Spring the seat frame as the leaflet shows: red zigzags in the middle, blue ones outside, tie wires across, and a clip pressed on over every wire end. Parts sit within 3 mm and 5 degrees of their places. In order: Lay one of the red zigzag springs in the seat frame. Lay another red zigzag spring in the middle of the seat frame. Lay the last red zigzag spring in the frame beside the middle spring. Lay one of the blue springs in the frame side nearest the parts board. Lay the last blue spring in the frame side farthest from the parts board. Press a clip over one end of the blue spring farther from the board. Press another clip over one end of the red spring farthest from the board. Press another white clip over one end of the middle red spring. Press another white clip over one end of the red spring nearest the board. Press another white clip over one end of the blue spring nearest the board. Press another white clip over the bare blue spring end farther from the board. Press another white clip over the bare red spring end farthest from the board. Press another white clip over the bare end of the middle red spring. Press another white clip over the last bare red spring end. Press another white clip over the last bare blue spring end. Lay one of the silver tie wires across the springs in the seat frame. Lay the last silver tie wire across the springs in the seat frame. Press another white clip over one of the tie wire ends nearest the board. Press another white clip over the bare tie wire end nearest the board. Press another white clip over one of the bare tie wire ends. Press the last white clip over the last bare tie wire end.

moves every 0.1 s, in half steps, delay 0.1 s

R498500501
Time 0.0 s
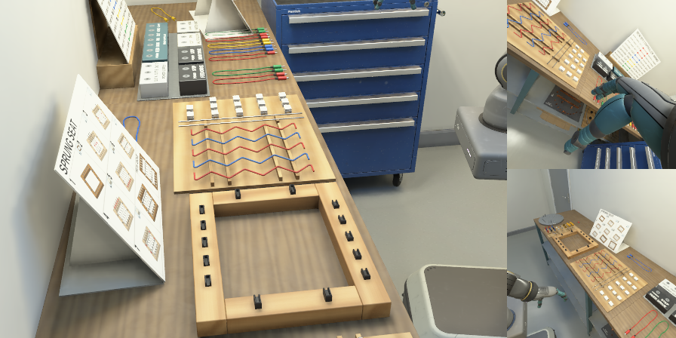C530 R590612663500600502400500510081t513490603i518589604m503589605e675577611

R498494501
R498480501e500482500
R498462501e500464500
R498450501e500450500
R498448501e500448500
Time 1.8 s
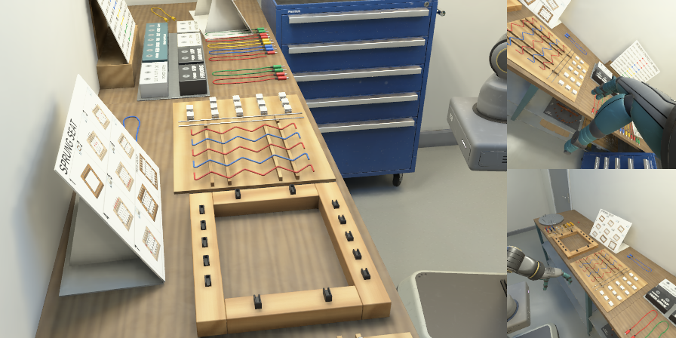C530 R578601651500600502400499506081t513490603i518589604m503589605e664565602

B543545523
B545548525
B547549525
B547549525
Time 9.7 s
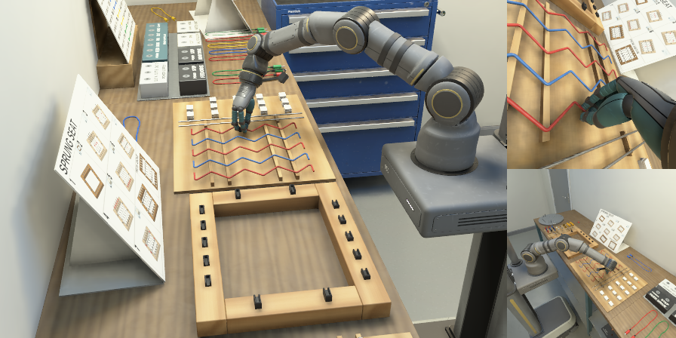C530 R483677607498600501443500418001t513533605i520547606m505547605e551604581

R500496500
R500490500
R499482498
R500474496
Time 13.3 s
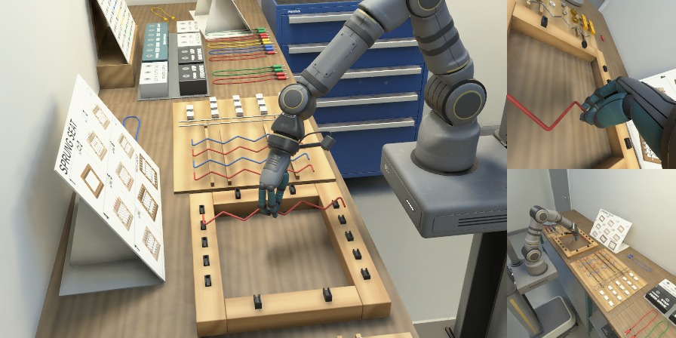C530 R501665493498600501444500417001t513533604i520547606m505547605e572572539

hold
hold
hold
R497498504
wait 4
R500502500
R501504502
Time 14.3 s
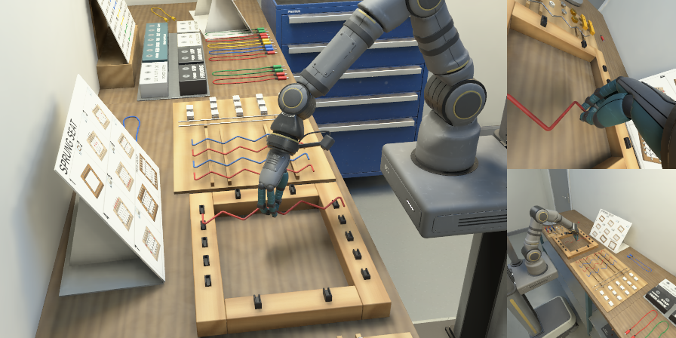C530 R501665493498600501444500417001t513533604i520547606m505547605e572572539

R499508503497498504500
R500510504496498506500
R500512504495496507500
R502514504495496507500
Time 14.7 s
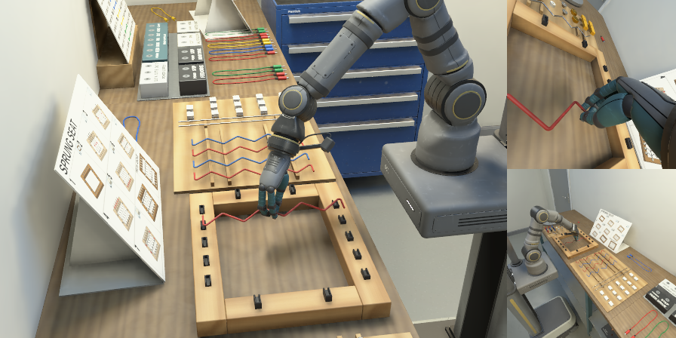C530 R501667493497600500444498417001t513533604i520547606m505547605e572572539

R500518504495496507500
R499520503
R499520503
R500516500
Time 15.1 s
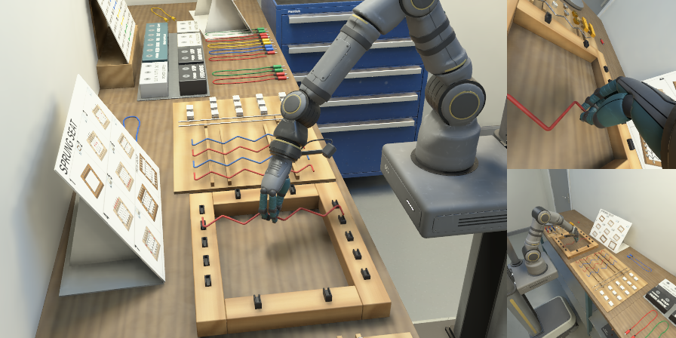C530 R501669493493600497446493416001t513533604i520547606m505547605e570573542

R501512502
R500508500
hold
R498500501500502500500
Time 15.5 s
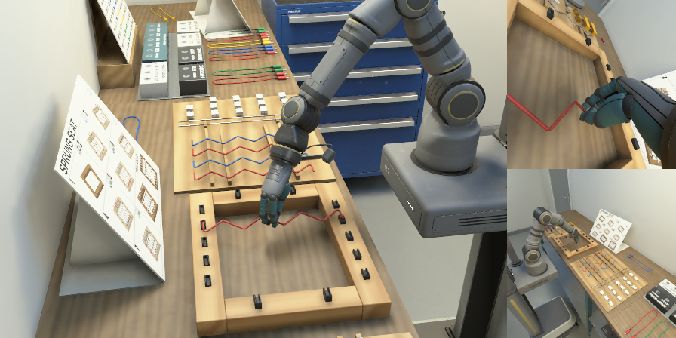C530 R501672493493600496446493416001t513533604i520547606m505547605e568574542

hold
hold
hold
R500500500t500501500
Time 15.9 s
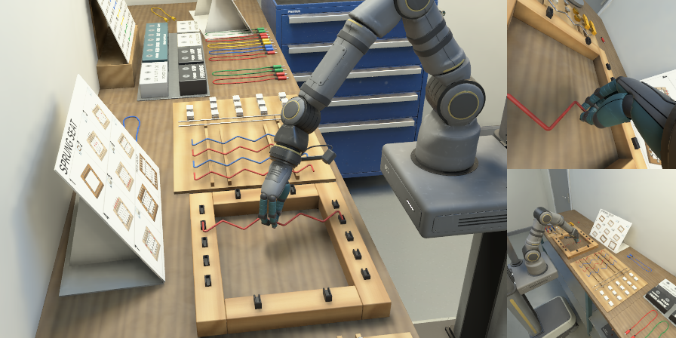C530 R501672493493600497445493417001t513533604i520547606m505547605e568574542

Rt501500500i500500501m500499500
Rt500499500i500501500m500501500
Rt500499500i500502500m500502500
Rt500498500i500503499m500503500
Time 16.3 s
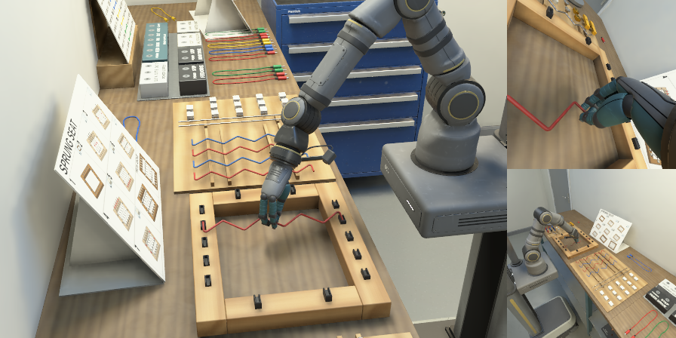C530 R501672493493600497445493417002t513532605i520547606m505547606e568574542

Rt500497500i500504500m500504500
Rt500496500
Ri500502500
hold
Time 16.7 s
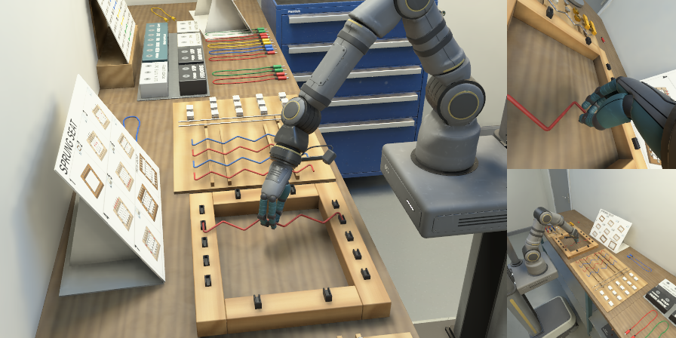C530 R501672493493600497445493417008t513530605i520551606m505551605e568574542

hold
R499496503
R499490503
R499478503
R499468507
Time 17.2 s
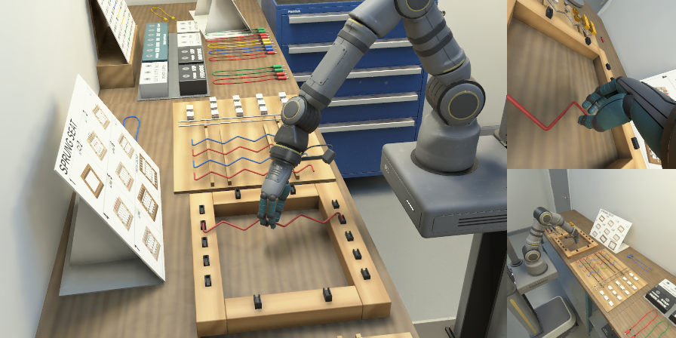C530 R501672493492600497445493417011t513528605i520551605m505551606e568574542

R497462521
R492462542
R489468568
R484472593
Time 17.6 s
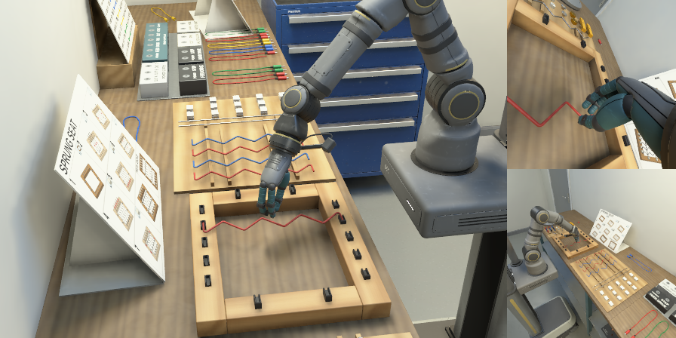C530 R500666496492600496445493417011t513528605i520552606m505551606e572571542

R482478612502500499500
R479484623503502496500
R476488626
R477492628503502496500
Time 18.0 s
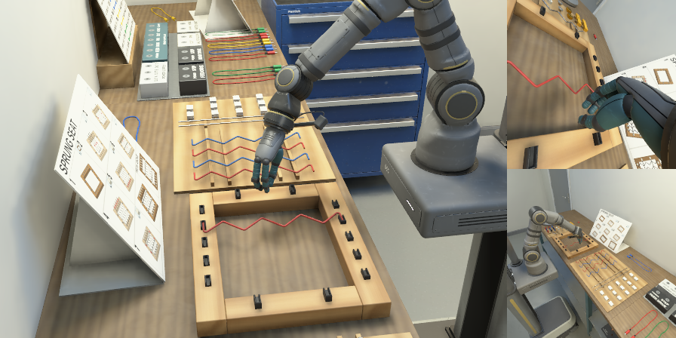C530 R497662514493600497445494417011t513528605i520552606m505551606e575570546

R478496630503500496500
R480500629503500496500
R480504629503502496500
R480506629503502496500
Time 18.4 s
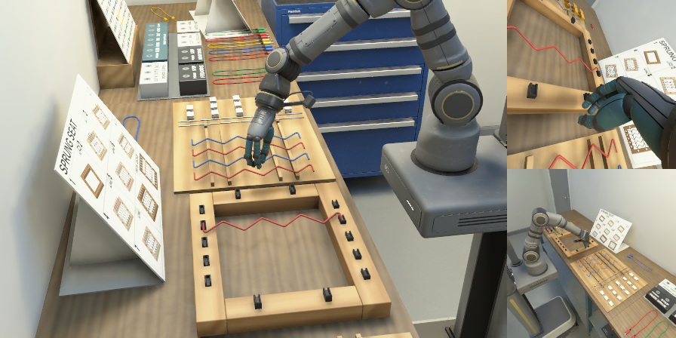C530 R493661536495600498445496417011t513528605i520552606m505551606e572572552

R480510629503502496500
R478514630
R480522622503502496500
R483526609
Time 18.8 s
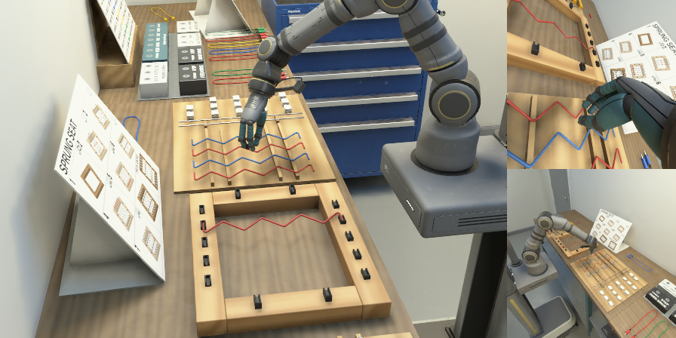C530 R490662558497600500444498417011t513528605i520552606m505551606e566576558

R487532589
R489536568
R494534546
R496528524
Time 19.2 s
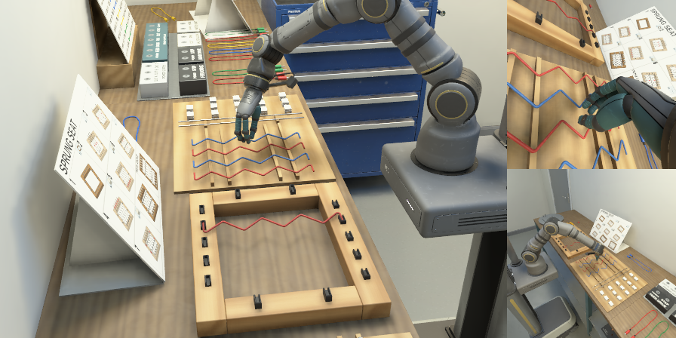C530 R487668575498600500443499418011t513528605i520552606m505551606e560583565

R499518512
R499510503
hold
hold
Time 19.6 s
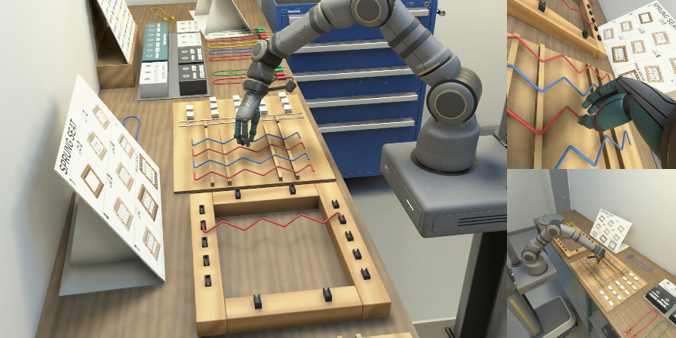C530 R487672578498600500443499418011t513528605i520552606m505551606e558585568

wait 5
R499500498
hold
hold
R500502500
R500508500
R500514500
